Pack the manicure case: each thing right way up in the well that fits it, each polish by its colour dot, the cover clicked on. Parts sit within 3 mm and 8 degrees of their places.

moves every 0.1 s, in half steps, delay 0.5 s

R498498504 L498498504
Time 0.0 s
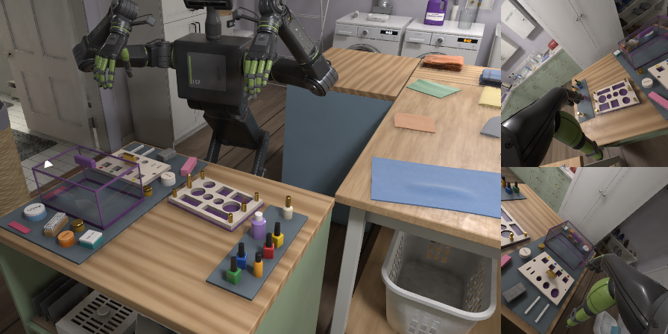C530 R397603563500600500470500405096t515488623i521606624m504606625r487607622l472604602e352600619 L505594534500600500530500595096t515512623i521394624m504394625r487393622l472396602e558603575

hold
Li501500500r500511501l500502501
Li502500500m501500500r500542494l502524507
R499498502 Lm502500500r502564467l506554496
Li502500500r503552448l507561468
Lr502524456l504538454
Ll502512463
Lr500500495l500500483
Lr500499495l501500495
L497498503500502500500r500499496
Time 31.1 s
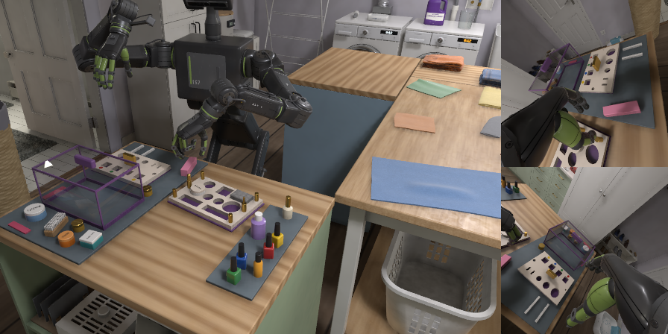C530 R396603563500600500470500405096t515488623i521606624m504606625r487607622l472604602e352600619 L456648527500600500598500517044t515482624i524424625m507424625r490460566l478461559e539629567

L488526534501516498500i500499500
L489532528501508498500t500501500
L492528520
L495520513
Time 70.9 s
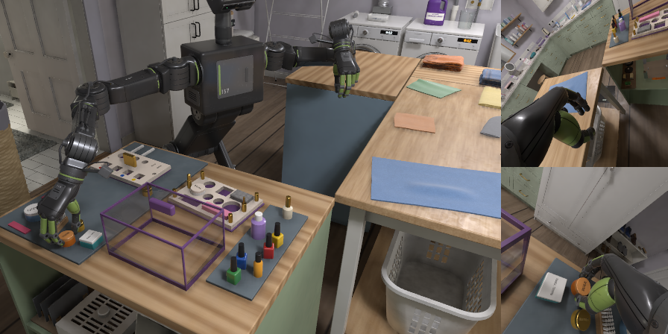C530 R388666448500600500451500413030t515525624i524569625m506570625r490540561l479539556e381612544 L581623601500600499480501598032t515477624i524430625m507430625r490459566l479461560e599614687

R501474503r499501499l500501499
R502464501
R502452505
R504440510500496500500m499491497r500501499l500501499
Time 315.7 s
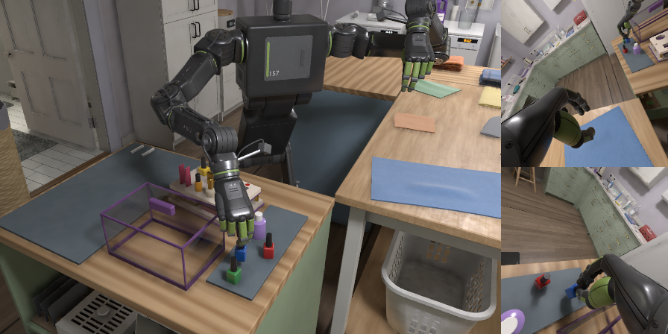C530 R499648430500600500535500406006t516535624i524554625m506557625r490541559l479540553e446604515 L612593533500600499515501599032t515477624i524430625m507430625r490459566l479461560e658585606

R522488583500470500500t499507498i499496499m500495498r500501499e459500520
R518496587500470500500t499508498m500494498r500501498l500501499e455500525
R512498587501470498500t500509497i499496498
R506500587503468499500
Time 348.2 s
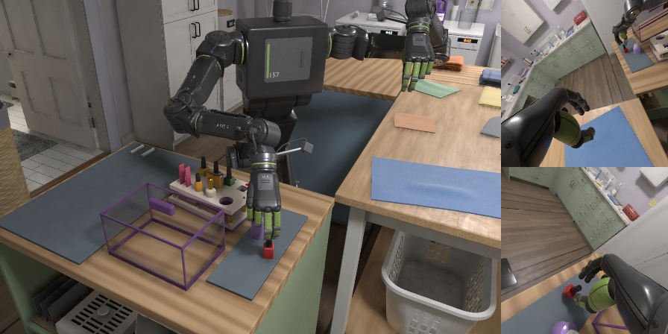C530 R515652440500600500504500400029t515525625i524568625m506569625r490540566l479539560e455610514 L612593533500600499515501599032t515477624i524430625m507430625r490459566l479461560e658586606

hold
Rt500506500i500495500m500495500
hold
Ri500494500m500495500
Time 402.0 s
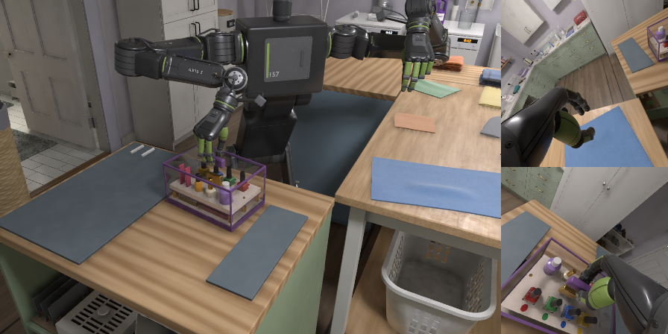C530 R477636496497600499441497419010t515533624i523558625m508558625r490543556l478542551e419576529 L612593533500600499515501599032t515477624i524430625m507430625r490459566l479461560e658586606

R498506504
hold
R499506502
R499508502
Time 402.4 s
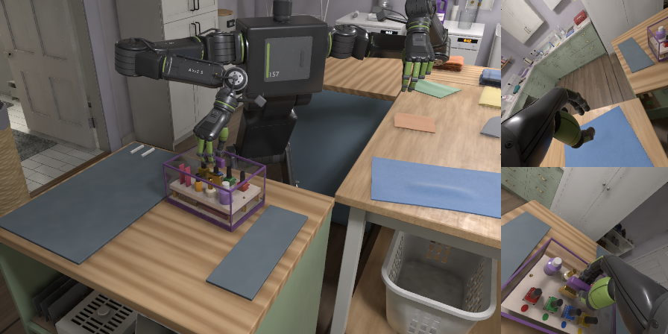C530 R477636495497600499441497419010t514533624i524557625m503558625r490543556l478542551e419576529 L612593533500600499515501599032t515477624i524430625m507430625r490459566l479461560e658586606

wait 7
R498506504
R498504504
hold
R498502504
R498500504
R498498504
hold
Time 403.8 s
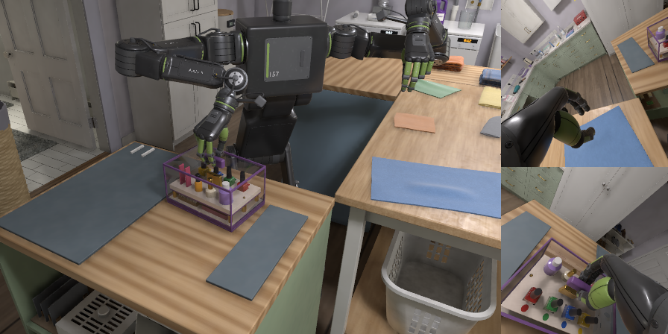C530 R477637495497600499441497419010t514533624i524558625m503558625r490543556l478542551e420576529 L612593533500600499515501599032t515477624i524430625m507430625r490459566l479461560e658586606

R498496504
R498494504
hold
R499492502
Rt504532485i497482492m502483491
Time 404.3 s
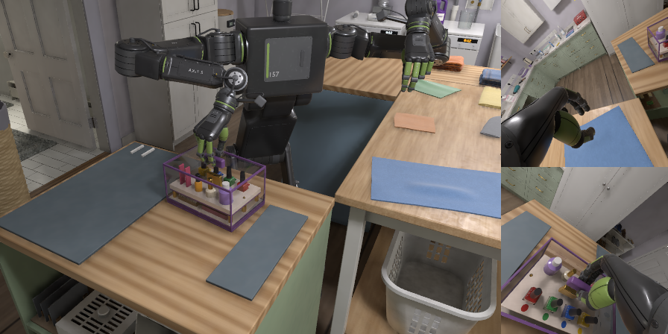C530 R477636495497600499441497419010t514533624i524558625m503558625r490543556l478542551e420576529 L612593533500600499515501599032t515477624i524430625m507430625r490459566l479461560e658586606

R499490502
hold
Ri494482492m496486493
R504488500
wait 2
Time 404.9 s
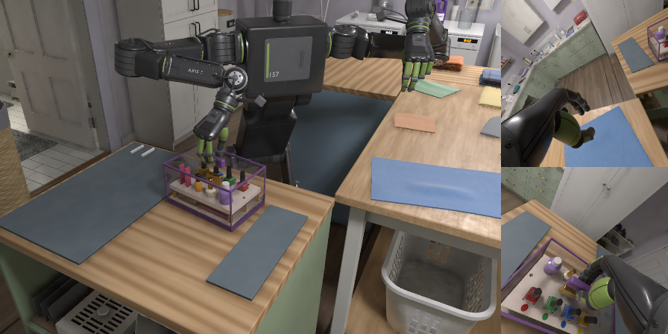C530 R477636496497600500441498419010t514533624i524557625m505558625r490543556l478542551e419576529 L612593533500600499515501599032t515477624i524430625m507430625r490459566l479461560e658586606

Rt505533485i499483493m499484492
hold
hold
hold
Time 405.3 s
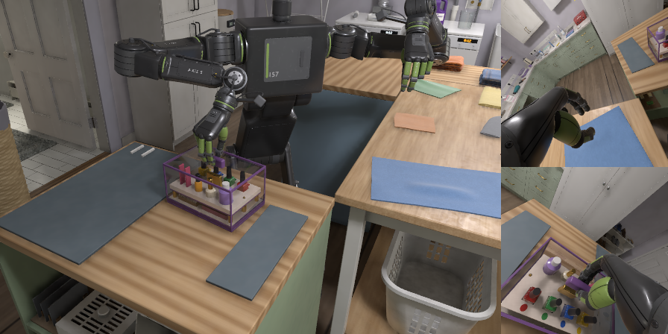C530 R477636496497600500441498420010t515533624i523558625m507558625r490543556l478542551e420576529 L612593533500600499515501599032t515477624i524430625m507430625r490459566l479461560e658586606

hold
R502492501
R501494503
hold
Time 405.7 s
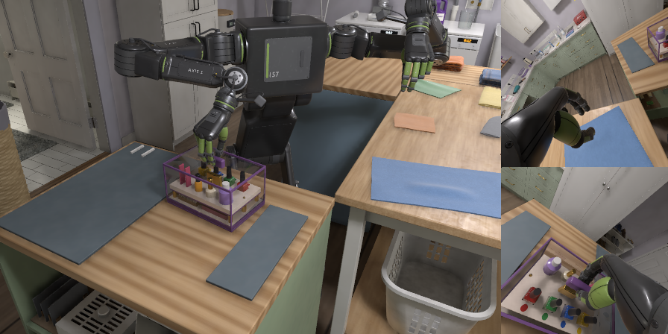C530 R477636496497600500441498420010t515533624i525557625m508558625r490543556l478542551e419576529 L612593533500600499515501599032t515477624i524430625m507430625r490459566l479461560e658586606

R501498503t502526490i496487495m498489494
Rt501509497i498495498m499496498
Rt500499500i500501500m500501500
Rt500497500i501503500m500503500
Rt500495500i501505500m501505500
Rt500494500i500508500m500507500r500498504l500498504
Rt500497500i499506500m499505500r500499504l500499503
Rt501500500r500498507l501498506
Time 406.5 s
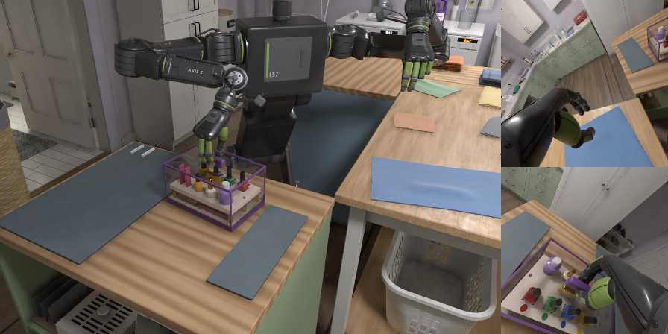C530 R477636496497600499441497420011t515532624i525558626m508559625r490543556l478542551e419576529 L612593533500600499515501599032t515477624i524430625m507430625r490459566l479461560e658586606

Rt500497500i499505500m499505500l500500503
Rt500492500i499509500m499509500r500500503l500500503
Rr500500502l500500502
Rr500500502
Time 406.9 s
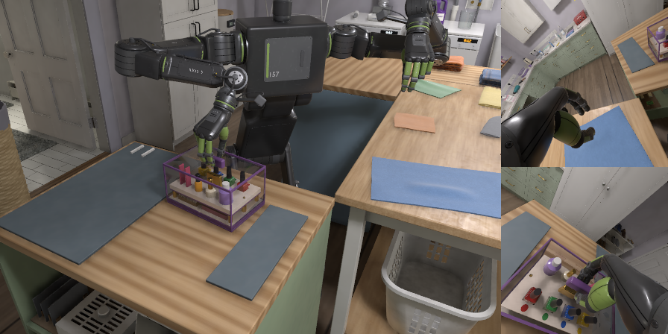C530 R477636496497600499441497419024t515526624i525565626m508565625r490542558l478541553e419576529 L612593533500600499515501599032t515477624i524430625m507430625r490459566l479461560e658586606

hold
Rr500500502l500500501
hold
Rl501499501
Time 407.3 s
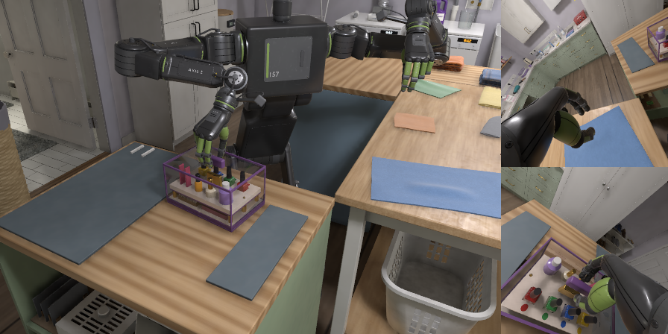C530 R477636496497600499441497419036t515522624i524572626m507572625r490541563l478540557e419576529 L612593533500600499515501599032t515477624i524430625m507430625r490459566l479461560e658586606

R499496502i500501500m500501500
R499490502
R499484502t500498500i500502500m500502500
R499476502
R499470502t500497500i500502500m500502500
R499462502m500502500
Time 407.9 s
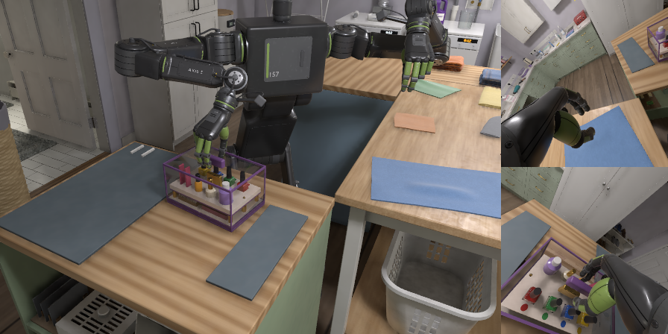C530 R477636496497600499441498419042t515518624i524575626m506575625r490541566l479539559e419576529 L612593533500600499515501599032t515477624i524430625m507430625r490459566l479461560e658586606

R500456504t500495500i500505500m500505500
R501446507
R502440512t500495500i500505500m500505500e500472504
R502438520t500493500i500506500m500506500e502464505
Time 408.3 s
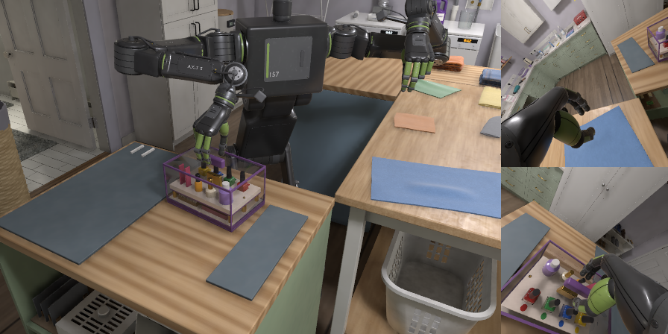C530 R477632496497600499441498419045t515517624i524577626m506577625r490541566l479539560e419575530 L612593533500600499515501599032t515477624i524430625m507430625r490459566l479461560e658586606

R506442528t500495500e503458508
R506446533t500491500i500509500m500509500e506450511
R506448533t500495500i500505500m500505500e507448514
R506452528t500491500i500509500m500509500e507450514
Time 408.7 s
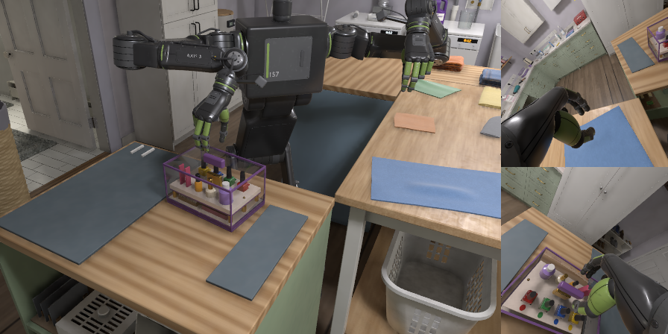C530 R477622496497600499441497420055t515512624i524582626m506582625r490541566l479539560e419572531 L612593533500600499515501599032t515477624i524430625m507430625r490459566l479461560e658586606

R505458526i500505500m500505500e507458514
R504464521t500492500i500507500m500507500e507462516
R503472519t501494500i500506500m500506500e505466515
R502480516e504474512
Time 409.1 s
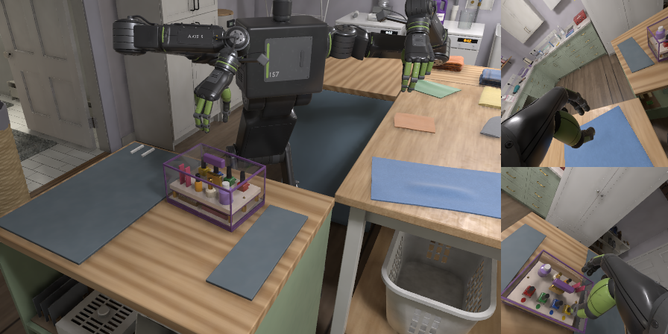C530 R479610502497600499441497419071t515504624i524590626m506590625r490541566l479539560e419563533 L612593533500600499515501599032t515477624i524430625m507430625r490459566l479461560e658586606

R500484511e503482510
R500492506e502490505
hold
hold
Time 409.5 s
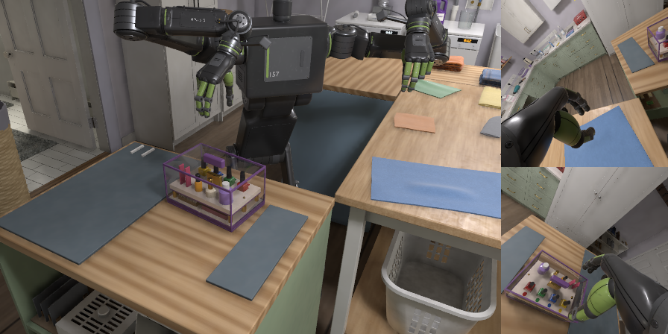C530 R480601507497600499441497420088t514495624i524598626m506598626r490541566l479539560e420553536 L612593533500600499515501599032t515477624i524430625m507430625r490459566l479461560e658586606

hold
hold
hold
hold
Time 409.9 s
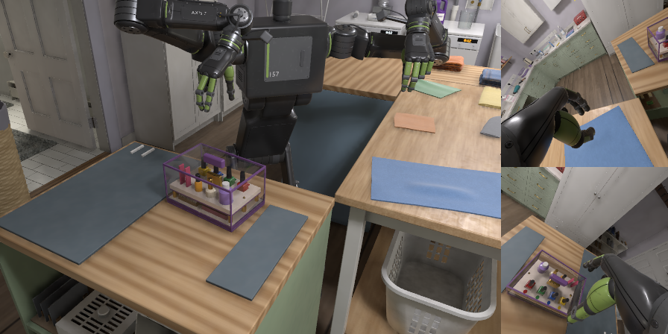C530 R480599509497600499441497420094t515492624i524601626m507601626r490541566l479539560e421549538 L612593533500600499515501599032t515477624i524430625m507430625r490459566l479461560e658586606

hold
hold
hold
hold
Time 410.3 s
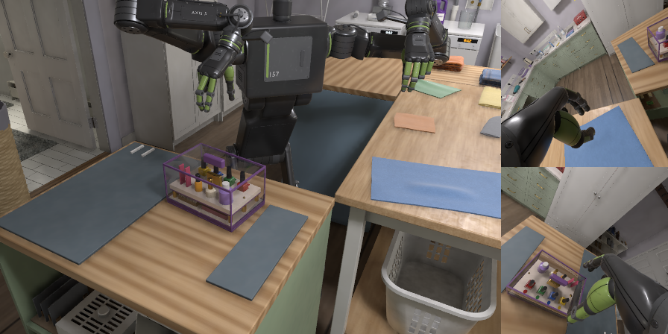C530 R480599509497600499441498419094t515492624i524601626m507601626r490541566l479539560e421549538 L612593533500600499515501599032t515477624i524430625m507430625r490459566l479461560e658586606

hold
hold
hold
hold
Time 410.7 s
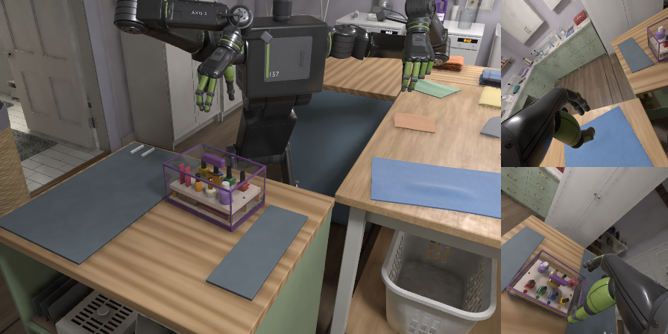C530 R480599509497600499441497419094t515492624i524601626m507601626r490541566l479539560e421549538 L612593533500600499515501599032t515477624i524430625m507430625r490459566l479461560e658586606

done
